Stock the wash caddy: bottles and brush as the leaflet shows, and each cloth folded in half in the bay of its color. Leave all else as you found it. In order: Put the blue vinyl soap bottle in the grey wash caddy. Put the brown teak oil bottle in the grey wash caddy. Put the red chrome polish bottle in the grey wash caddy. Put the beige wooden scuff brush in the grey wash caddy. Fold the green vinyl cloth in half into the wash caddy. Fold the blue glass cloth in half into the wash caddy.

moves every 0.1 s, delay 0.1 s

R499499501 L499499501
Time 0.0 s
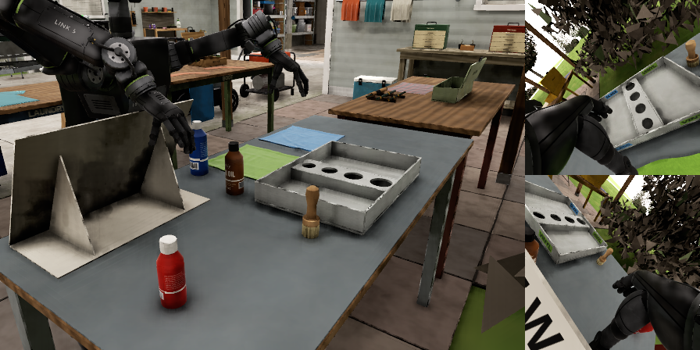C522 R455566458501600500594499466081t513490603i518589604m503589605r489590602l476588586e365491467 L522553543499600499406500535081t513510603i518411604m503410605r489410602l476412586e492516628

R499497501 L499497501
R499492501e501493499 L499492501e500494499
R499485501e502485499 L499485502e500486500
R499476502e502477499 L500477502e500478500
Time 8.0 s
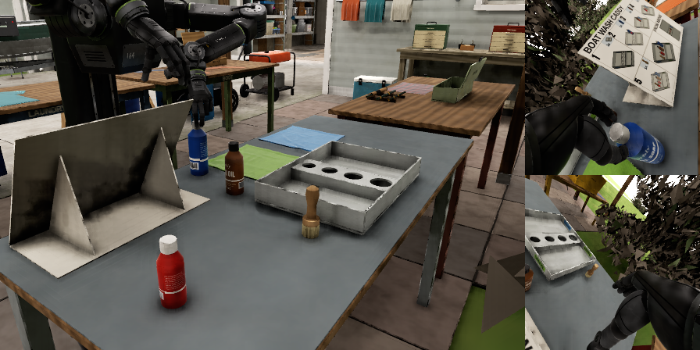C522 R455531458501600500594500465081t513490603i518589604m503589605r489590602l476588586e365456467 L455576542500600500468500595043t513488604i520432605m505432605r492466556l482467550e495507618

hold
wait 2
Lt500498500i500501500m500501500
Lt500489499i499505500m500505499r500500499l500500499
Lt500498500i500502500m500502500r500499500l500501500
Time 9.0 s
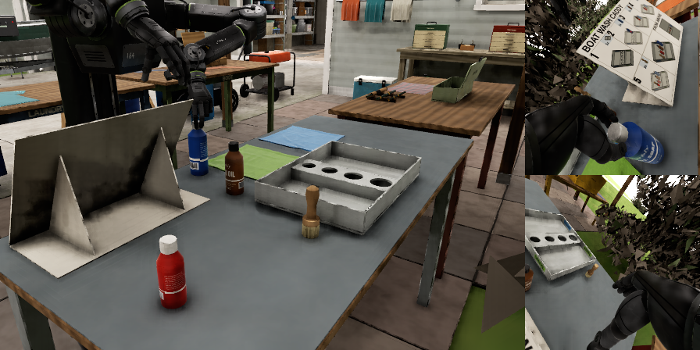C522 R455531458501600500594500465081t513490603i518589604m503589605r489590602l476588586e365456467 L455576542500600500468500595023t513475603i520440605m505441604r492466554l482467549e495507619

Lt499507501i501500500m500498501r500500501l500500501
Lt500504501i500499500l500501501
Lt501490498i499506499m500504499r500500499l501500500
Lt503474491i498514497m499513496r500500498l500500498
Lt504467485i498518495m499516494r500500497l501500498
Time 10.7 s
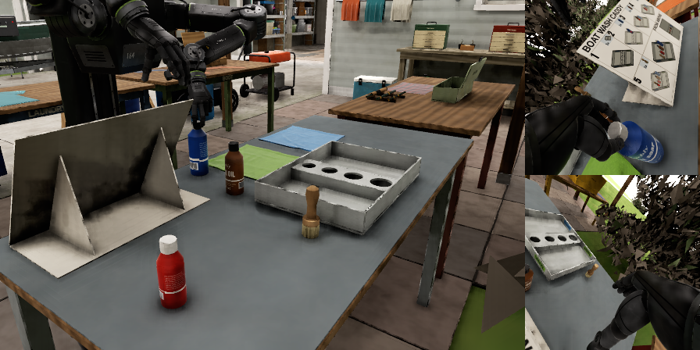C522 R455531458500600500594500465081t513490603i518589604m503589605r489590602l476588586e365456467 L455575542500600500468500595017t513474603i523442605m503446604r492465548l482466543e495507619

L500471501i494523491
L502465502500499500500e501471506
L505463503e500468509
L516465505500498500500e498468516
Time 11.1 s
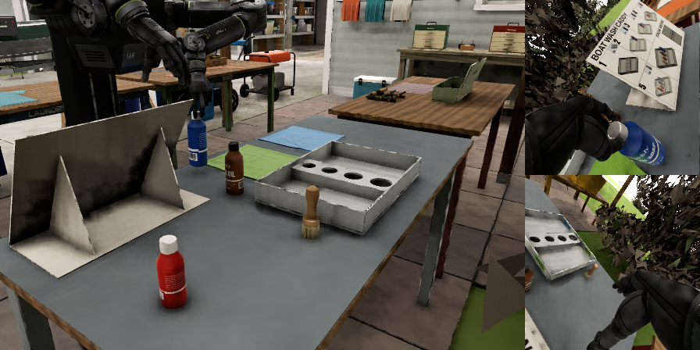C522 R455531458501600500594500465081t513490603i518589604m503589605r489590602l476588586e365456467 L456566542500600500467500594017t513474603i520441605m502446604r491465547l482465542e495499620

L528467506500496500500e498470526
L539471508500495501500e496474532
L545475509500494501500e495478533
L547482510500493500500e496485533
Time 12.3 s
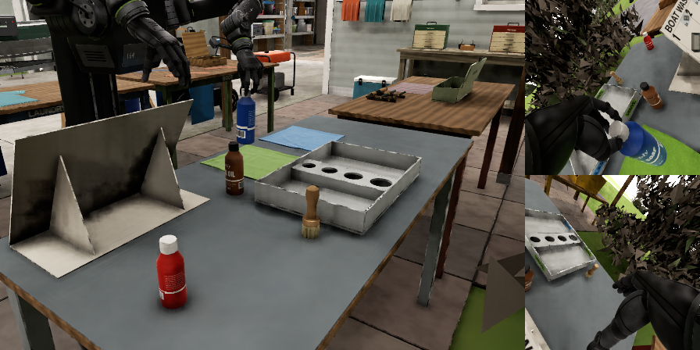C522 R455531458500600500594500465081t513490603i518589604m503589605r489590602l476588586e365456467 L494553550499600500450499587012t510471602i529444605m503449603r491464547l482465542e491488642

L543497510500493500500t510466482i486529486m501515493
L544498510500493500500t510468483i489531486m501514494
L545499510499493500500i496532486m501503500e499500503
L546499511500492499500t510471485i497527490m501496503
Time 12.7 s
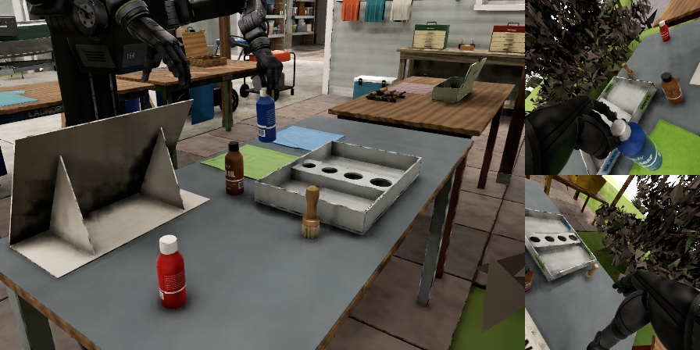C522 R455531458501600500594499465081t513490603i518589604m503589605r489590602l476588586e365456467 L511553553498600500443499582006t509469602i521441606m504460599r491464547l482465542e491489645

L546499513500492499500t510475488i496525491m501492504
L546499513500492499500t509480492i494523492m501492505
L546500513500492499500t509487495i493520494m501493503
L547500512499492499500t508489496i497518495
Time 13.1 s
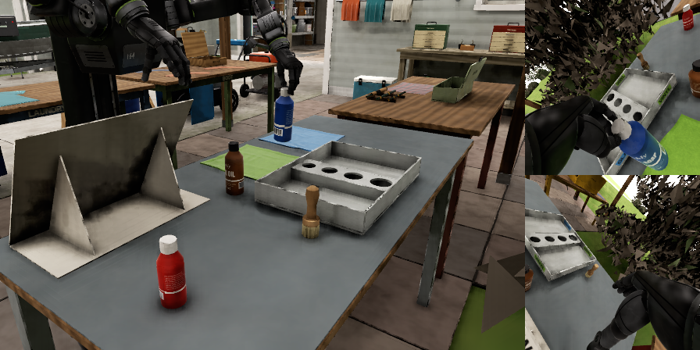C522 R455531458501600500594499465081t513490603i518589604m503589605r489590602l476588586e365456467 L526553557499600500436499576011t512470603i520440606m505452604r491464547l482465542e491489646

L548500512500492499500t506490497i498516496
L548499512500492499500t503491497m499503498e504505489
L548500512500491500500t497493497m499507497e504504486
L543500510500492500500m500506498
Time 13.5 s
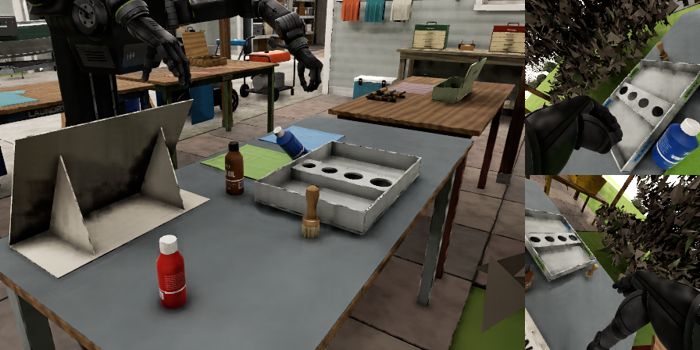C522 R455531459501600500594499465081t513490603i518589604m503589605r489590602l476588586e365456467 L540553561499600500430500571000t517463601i518453603m505452603r491464547l482465542e492491644

L536501507500493499500t496509503i501495502m500496503r500502508l501502508
L525500504500495499500t498511504i501497502l501502507
L516499503
L508499503
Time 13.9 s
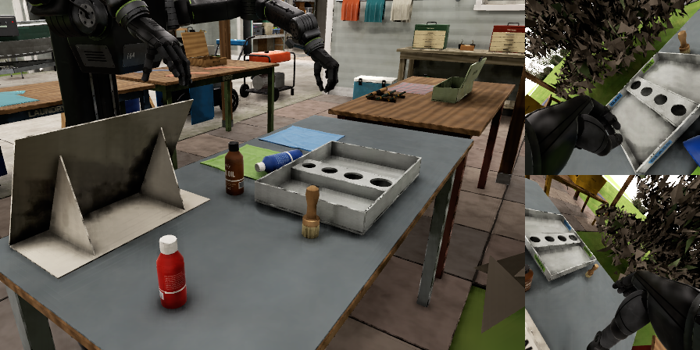C522 R455531458500600500594500465081t513490603i518589604m503589605r489590602l476588586e365456467 L552554563499600499425499566007t513469604i519449605m505450605r491466554l482467549e493493640

Ll500500501
hold
hold
hold
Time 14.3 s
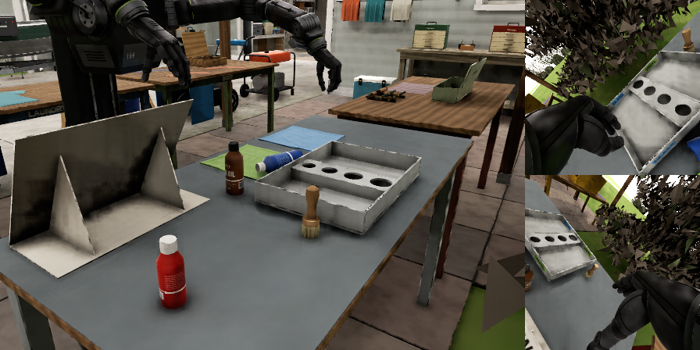C522 R455531459501600500594499465081t513490603i518589604m503589605r489590602l476588586e365456467 L554554563499600499424500565010t513472604i519449605m505449605r491466555l482467550e493493639

hold
hold
hold
hold
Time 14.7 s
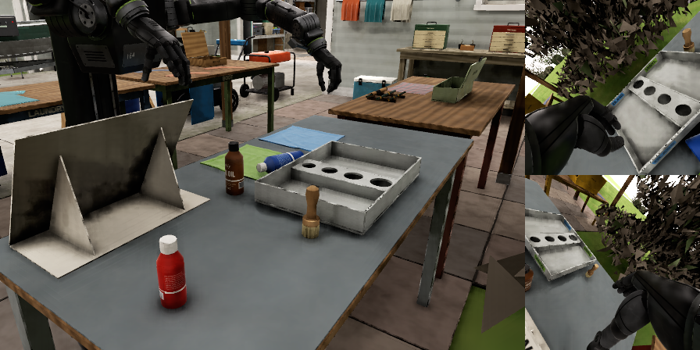C522 R455531458500600500594500465081t513490603i518589604m503589605r489590602l476588586e365456467 L554554563499600499424500565010t513472604i519449605m505449605r491466555l482467550e493493639

hold
hold
hold
hold
L498500503 B501500499
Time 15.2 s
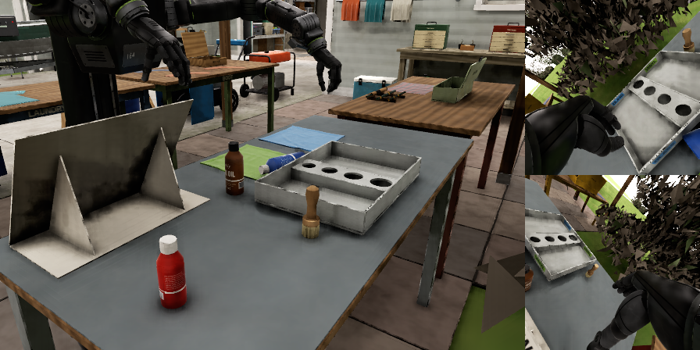C522 R455531458500600500594500465081t513490603i518589604m503589605r489590602l476588586e365456467 L554554563499600499424500565010t513472604i519449605m505449605r491466555l482467550e493493639

L497500505500499500500 B502500498
L496500507 B504500497
L494499509500499500500 B506500495
L493499512500499500500 B507500494
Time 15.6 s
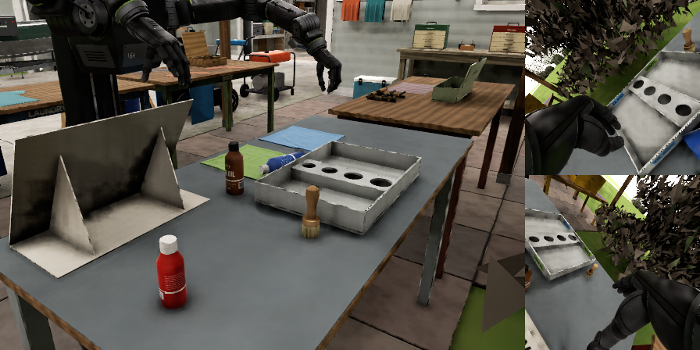C522 R455531458501600500594499465081t513490603i518589604m503589605r489590602l476588586e365456467 L554554563499600499424500565010t513472604i519449605m505449605r491466555l482467550e494493639

L492500515500498500500 B508500493
L490500517500498500500 B509499492
L488499519500497500500 B511499491
L487499520 B512499490
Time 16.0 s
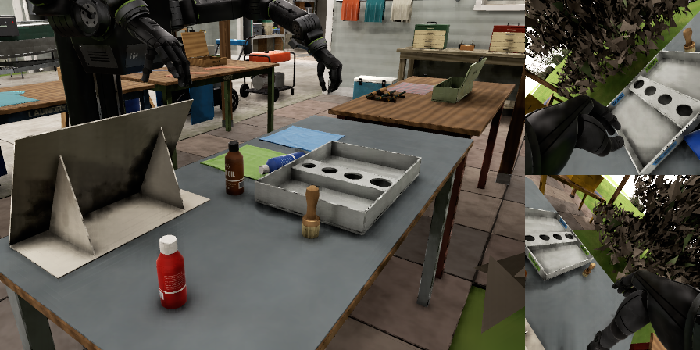C522 R456531455500600500593500463081t513490603i518589604m503589605r489590602l476588586e366456466 L554554563499600499424500565010t513472604i519449605m505449605r491466555l482467550e497492640

L486499522500497500500 B513500489
L486500525e492496524 B514500488
L485499527500497500500 B515500487
L484499529500497501500 B516499486
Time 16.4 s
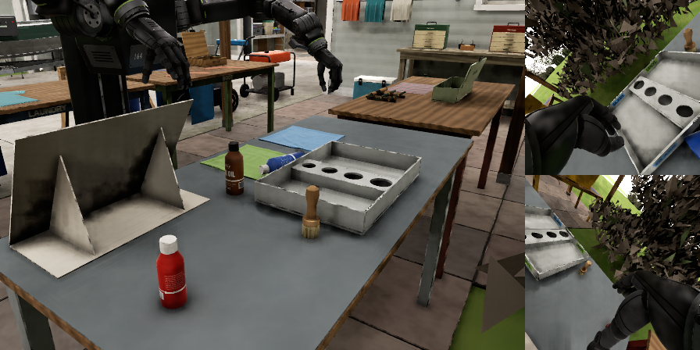C522 R457531451501600500592500460081t513490603i518589604m503589605r489590602l476588586e367456464 L554554563500600499424500565010t513472604i519449605m505449605r491466555l482467550e501491643

L482500529500496501500 B517499486
L482500529500496501500 B517499486
L482500530500496500500 B517499485
L482500531500496500500 B518499484
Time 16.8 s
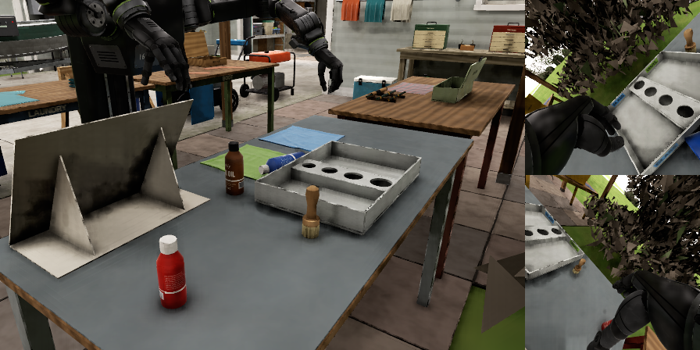C522 R458531445500600500590500456081t513490603i518589604m503589605r489590602l476588586e369455462 L555554562499600499424500565010t513472604i519449605m505449605r491466555l482467550e506491645

L480499532500496500500 B518500485
L481499531500497501500 B518500485
L481499532500497501500 B518499485
L481499531501497501500e483503527 B518499485
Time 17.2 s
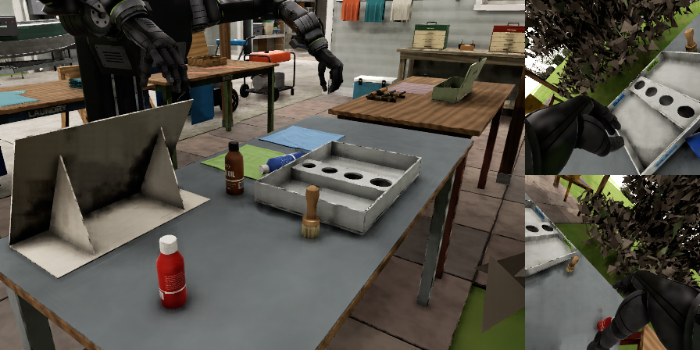C522 R459531438500600500588500452081t513490603i518589604m503589605r489590602l476588586e371455460 L555554562500600499424501565010t513472604i519449605m505449605r491466555l482467550e512493648

L482500530501496500500 B517499485
L482500529501496500500 B516499485
L483500529500496500500 B516499486
L483500528500497501500 B516500487
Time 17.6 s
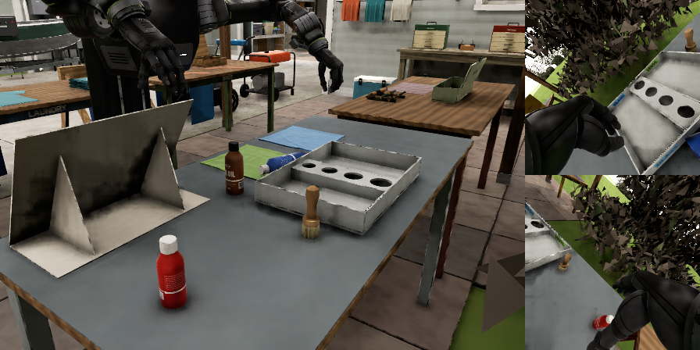C522 R459531433500600500586500448081t513490603i518589604m503589605r489590602l476588586e372456458 L555554562500600499424500565010t513472604i519449605m505449605r491466555l482467550e515495649

L484500527500497501500 B515500488
L486500525500497501500 B514499488
L486499523500497500500 B513499489
L486499521 B512500490
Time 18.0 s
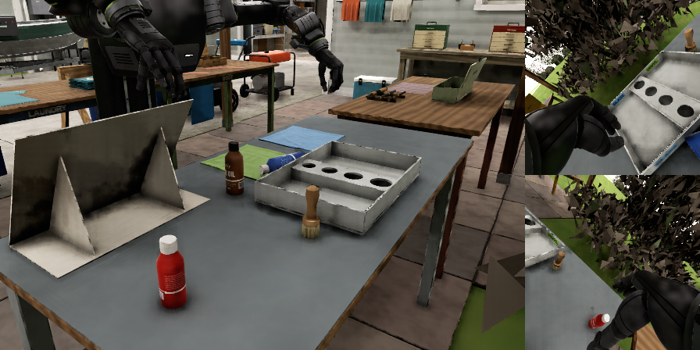C522 R460531428500600500584500445081t513490603i518589604m503589605r489590602l476588586e373456456 L555554563499600499424500565010t513472604i519449605m505449605r491466555l482467550e516499651

L487499519501498500500 B510500491
L490499518500498500500 B509500492
L491499515 B508500493
L493499512500498500500 B507500495
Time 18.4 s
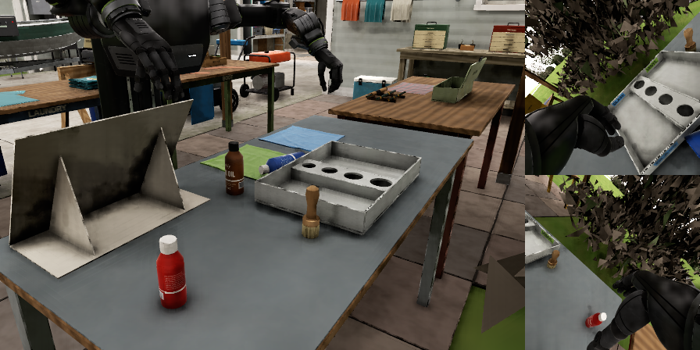C522 R459531425500600500583499444081t513490603i518589604m503589605r489590602l476588586e374456455 L555554563500600499424500565010t513472604i519449605m505449605r491466555l482467550e516502651

L494500509 B505499496
L495500507 B503499497
L496499505 B502500498
hold
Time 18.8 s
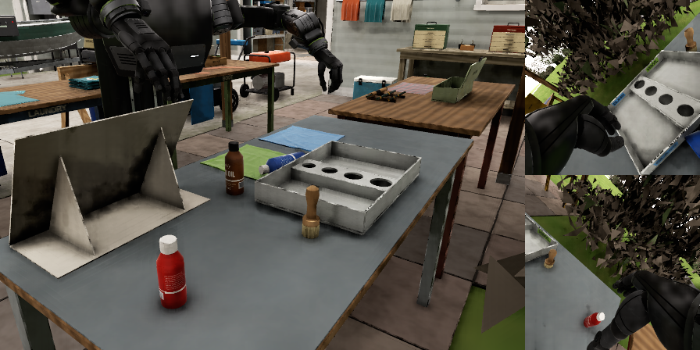C522 R459531423500600500582500443081t513490603i518589604m503589605r489590602l476588586e374456454 L554554563500600499424500565010t513472604i519449605m505449605r491466555l482467550e515503652

hold
hold
hold
hold
Lt500501500i501499500
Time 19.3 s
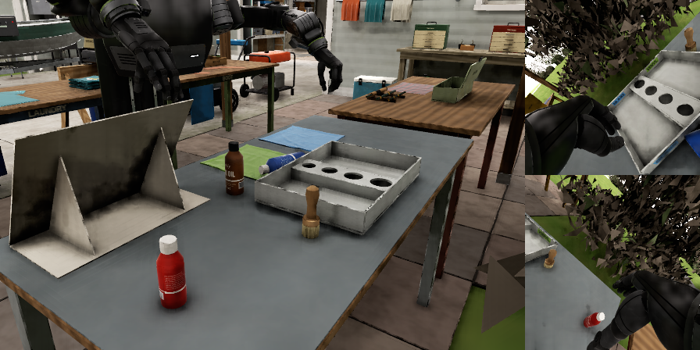C522 R460531423500600500582500443081t513490603i518589604m503589605r489590602l476588586e374456454 L555554564499600499424500565010t513472604i519449605m505449605r491466555l482467550e515504652

Lt499507501i501491502m501496501r500501502
Lt499520502i500478502m500484502r500502515l501502509
Lt500531500i499469500m499472502r498484539l500496528
Lt501531498i497472497m498470500r497456544l496471539
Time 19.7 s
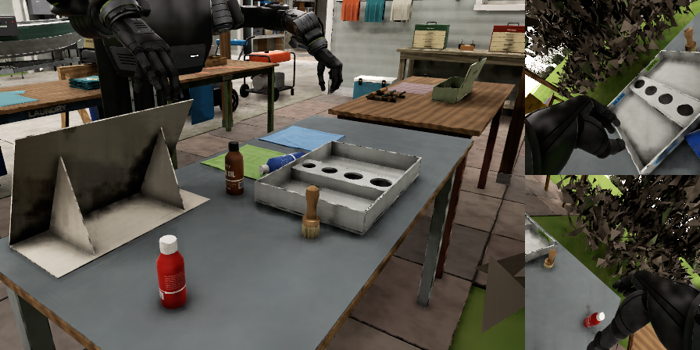C522 R459531423500600500582500443081t513490603i518589604m503589605r489590602l476588586e374456454 L555554564499600499424500565026t512480606i520439607m505443607r492468560l482468552e515504652

Lr498445527l492448526
Lm499488498r500460506l494455507
Lt500503499m500494498r501484498l499476495
Lr500494499l501491496
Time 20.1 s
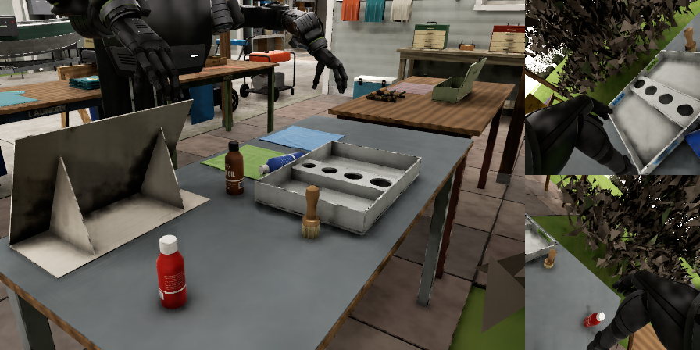C522 R459531423500600500582500443081t513490603i518589604m503589605r489590602l476588586e374456454 L555554564499600499424500565081t513510603i518411604m503412606r489414603l476420589e515504652

L499500500m500499499
L498503500
L495509498500501499500t500499500m500501500r500501500l500499500
L491517496501502497500r500501500
